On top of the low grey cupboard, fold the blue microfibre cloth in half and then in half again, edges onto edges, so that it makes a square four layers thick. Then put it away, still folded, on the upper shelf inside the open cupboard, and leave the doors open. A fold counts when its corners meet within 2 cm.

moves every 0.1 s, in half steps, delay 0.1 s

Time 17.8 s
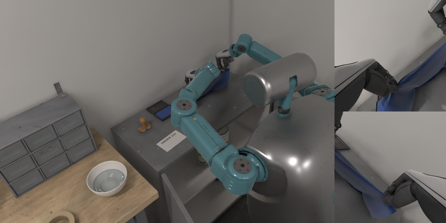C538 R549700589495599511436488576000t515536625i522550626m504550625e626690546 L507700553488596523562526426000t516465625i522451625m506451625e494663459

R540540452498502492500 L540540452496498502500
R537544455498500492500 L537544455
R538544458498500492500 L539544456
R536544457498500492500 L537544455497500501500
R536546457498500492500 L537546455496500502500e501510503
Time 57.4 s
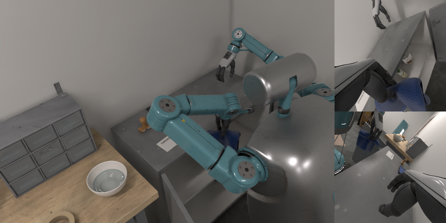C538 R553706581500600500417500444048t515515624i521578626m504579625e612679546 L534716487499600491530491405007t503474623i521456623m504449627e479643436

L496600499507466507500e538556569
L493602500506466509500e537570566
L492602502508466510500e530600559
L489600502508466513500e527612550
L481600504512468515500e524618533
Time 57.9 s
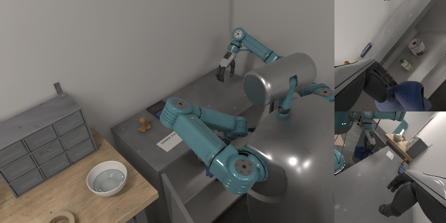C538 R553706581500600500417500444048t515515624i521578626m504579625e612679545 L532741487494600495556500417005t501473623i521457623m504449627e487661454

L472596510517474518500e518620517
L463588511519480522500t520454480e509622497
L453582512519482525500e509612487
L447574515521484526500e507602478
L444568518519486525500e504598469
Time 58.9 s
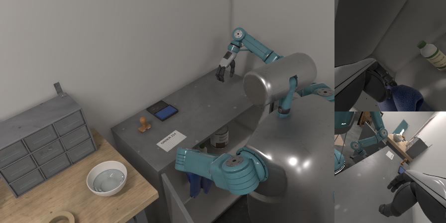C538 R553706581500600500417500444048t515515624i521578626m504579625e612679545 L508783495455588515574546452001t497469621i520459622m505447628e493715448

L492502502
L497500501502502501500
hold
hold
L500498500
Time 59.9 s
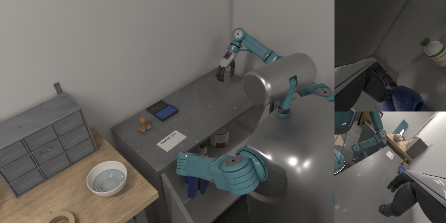C538 R553706581500600500417500444048t515515624i521578626m504579625e612679545 L504785496451586516573551455001t496469621i520460622m505447628e494717446

hold
hold
hold
hold
hold
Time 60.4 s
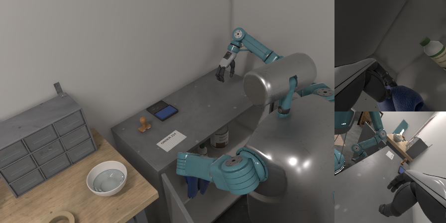C538 R553706581500600500417500444048t515515624i521578626m504579625e612679545 L504785496451586516573551455000t496469621i520460622m505447628e494717446

hold
Li500493503
Li500491503
Li500491503
Li499490503
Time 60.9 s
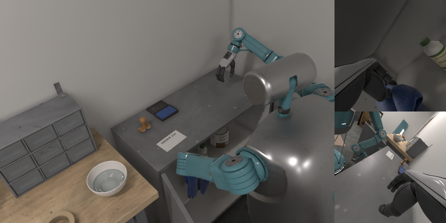C538 R553706581500600500417500444048t515515624i521578626m504579625e612679545 L504785496451585516573551455002t497466621i520453624m504445629e494717446

Li500490503
Li500490502
Li500490501
Li500490501
L500500500498498499500
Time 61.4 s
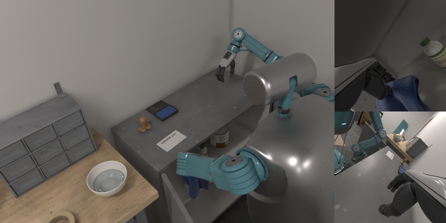C538 R553706581500600500417500444048t515515624i521578626m504579625e612679545 L504785496451585516573551455004t500460620i521441628m504440631e493717446

Li500490501
Li500490501
Li500490501
Li500490500
Li500490500
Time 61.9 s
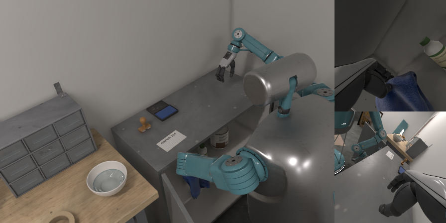C538 R553706581500600500417500444048t515515624i521578626m504579625e612679545 L504785496451586515574550455005t506452618i521429629m504437632e494717446

Li500490500
Li501490499
Li501490499
Li501490498
hold
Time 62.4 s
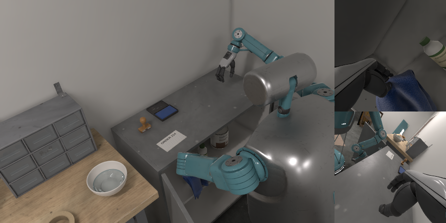C538 R553706581500600500417500444048t515515624i521578626m504579625e612679545 L504785496451586515574550455007t508449617i521418629m504436633e494717446

Li500490498
Li500490498
Li500490498
Li501490498
Li501491498
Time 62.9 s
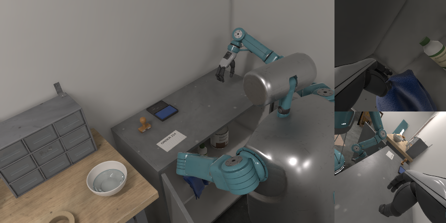C538 R553706581500600500417500444048t515515624i521578626m504579625e612679545 L504785496451586515574550455009t510447616i521409628m504435633e494717446

hold
Li500497499
hold
hold
Li500496499
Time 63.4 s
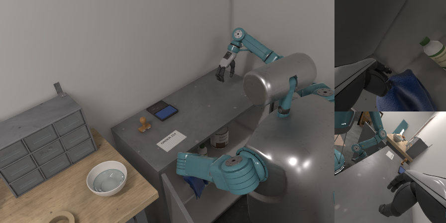C538 R553706581500600500417500444048t515515624i521578626m504579625e612679545 L504785496451586515574550455012t510446616i522404627m504435633e494717446

hold
Li500496499
Li500499499
hold
hold
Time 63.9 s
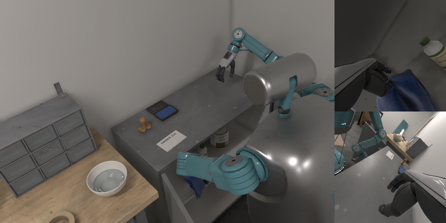C538 R553706581500600500417500444048t515515624i521578626m504579625e612679545 L504785496451586515574550455013t510446616i522402627m504435633e494717446

L492518509503500499500i500496499e504514491
L480534518e505528482
L467538528503502499500e502530475
L457532539504502498500i500498499e498526474
L450528541505502496500e500520478
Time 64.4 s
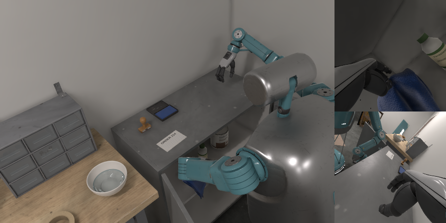C538 R553706581500600500417500444048t515515624i521578626m504579625e612679545 L500791500451586517573551455011t511445615i521403627m504436633e494722443

L449528543505504496500
L452532542507504497500i501496499
L457536539507504497500
L458540537505504496500
L459540535505504496500i500497499
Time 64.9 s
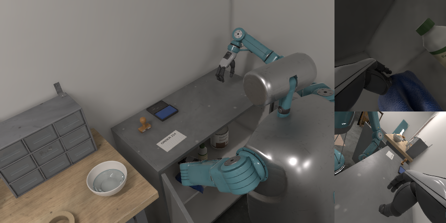C538 R553706581500600500417500444048t515515624i521578626m504579625e612679545 L487799511454586522573551455000t517438611i522404627m504445629e497726441

L463532533
L468526529504502498500
L472520527506502499500
L478518522i500496499
L488510511
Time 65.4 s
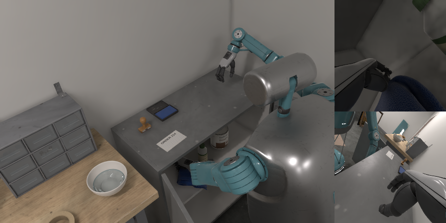C538 R553706581500600500417500444048t515515624i521578626m504579625e612679545 L477808519456586526573551455000t519427603i522405627m505467617e508729443

L496502502
Li500498499
hold
L500500500
Li500496499
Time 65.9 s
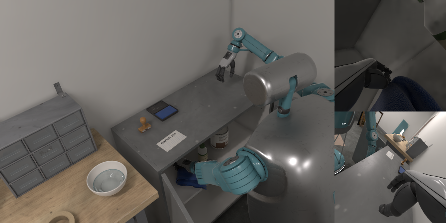C538 R553706581500600500417500444048t515515624i521578626m504579625e612679545 L475809521456586527573552456000t519426602i522405627m505467617e512730445

R501500491
R502502472499502502500
R503504449498506503500 Li500498499
R506506427497508505500
R508508414496508507500e574544497
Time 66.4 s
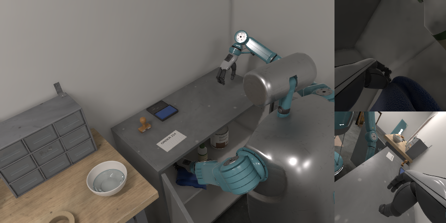C538 R553706575499600500416499446048t515515624i521578626m504579625e618684546 L475809521456586527573552456000t519426602i521403627m505467617e512730445

R508508409494506508500 Li501496499
R507508408496506507500
R505508410494508506500
R505508410493508507500 Li500498499
R507508411494508508500
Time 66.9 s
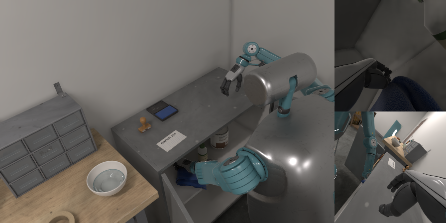C538 R554709548493600497412492453048t515515624i521578626m504579625e636694544 L475809521456586527573552456000t519426602i522403627m505467617e512730445

R506514412494508508500
R502526415493508510500 Li500496499
R500540421493508514500
R498554431490510518500e557524473
R498562438491510520500 Li500498499
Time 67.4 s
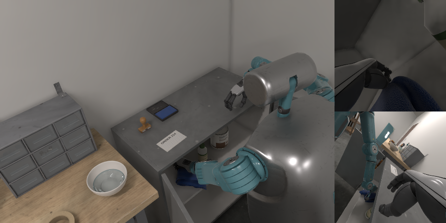C538 R555716526482598493410480461048t515515624i521578626m504579625e648700539 L475809521456586527573552456000t519426602i522403627m505467617e512730445

R496566445491510520500
R496558452492508519500
R496542463494506516500 Li500496499
R498526477496502509500
R499512490
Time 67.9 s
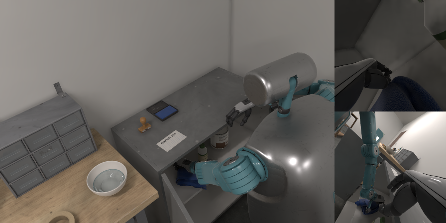C538 R553730513466593488412464469048t515515624i521578626m504579625e660706532 L475809521456586527573552456000t519426602i522404627m505467617e512730445

R499504497499500502500 Li500498499
hold
hold
Lt498507507i500492498m499489504
Lt494524516i500495499m500490502
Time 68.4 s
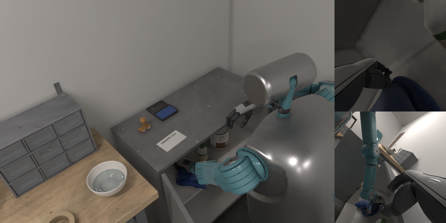C538 R553731512464593487413462470048t515515624i521578626m504579625e661707531 L475809521456586527573552456000t519426603i521405627m505467617e512730445

Lt494525516i500497499m500490502
Lt495524512i500502500m500489501
Lt494523508i500503500m500488503
Lt493523506i500506500m500487504
Lt492523505i500508500m499485505
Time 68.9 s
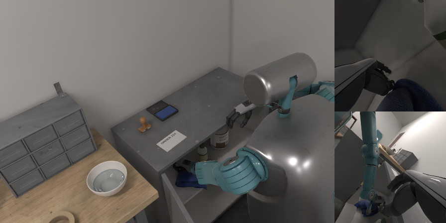C538 R553731512464593487413462470048t515515624i521578626m504579625e661707531 L475809521456586527573552456009t516452619i521403626m505453618e512730445

Li500509500m499485505
Li500509500m499485504
Li500509499m500484503
Li500507499m500485502
Lm500487500
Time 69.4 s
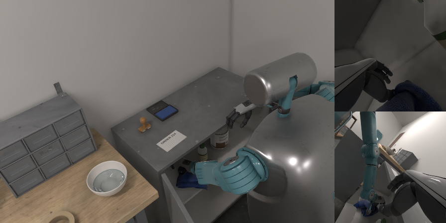C538 R553731512464593487413462470048t515515624i521578626m504579625e661707531 L475809521456586527573552456034t509472623i521417626m504430625e512730445

hold
L501492498499498502500m500496500e481502492
L502476497498496503500e466500487
L501464496498494506500e463496487
L502458494497492508500
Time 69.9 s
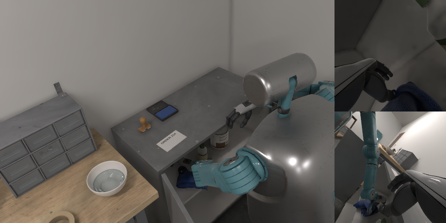C538 R553731512464593487413462469048t515515624i521578626m504579625e661707531 L476806520454585525573552457038t509473623i521419625m504419625e509730443

L502464494497492508500
L501470496498494506500
L501478496499496504500
L501490498499498502500
hold
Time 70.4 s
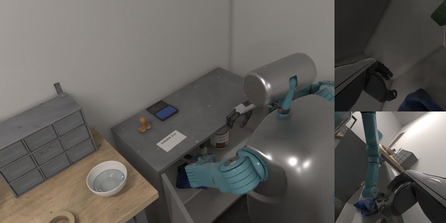C538 R553731512464593487413462470048t515515624i521578626m504579625e661707531 L476798519448583521573556460038t509473623i521419625m504419625e503728442

hold
L513500492497496498500t506511501i500503500m500503500
L525498481493490493500
L535496473490486491500m500503500
L541496467490484491500
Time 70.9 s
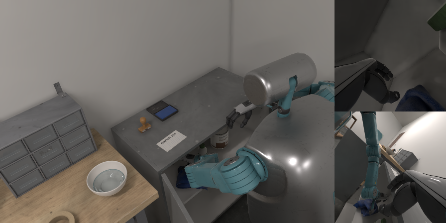C538 R553731512464593487413462470048t515515624i521578626m504579625e661707531 L480797516450585516576552461045t514481624i521422625m504422625e502728442

L545496465489484488500i500501500
L543496464489484488500e498500499
L542496466489484488500
L543496469489486488500
L535498473491488489500
